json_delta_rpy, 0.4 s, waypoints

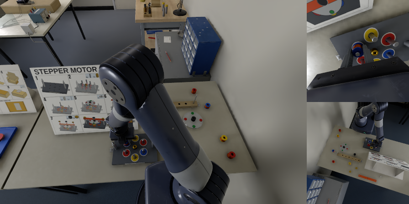R 300 278 44, -1 -1 -100, 0 -100 1, 30. Base. Head -3 53. Camera 15 150 758, 60 -4 -80, -6 -100 0

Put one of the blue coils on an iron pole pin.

{"arm": {"position": {"x": 0.3, "y": -0.2, "z": -0.4}, "grip": 0.41}, "base": {"forward": 0.1, "left": 0.0, "turn_left": 0.0}, "head": {"pan": 0.1, "tilt": 0.0}}
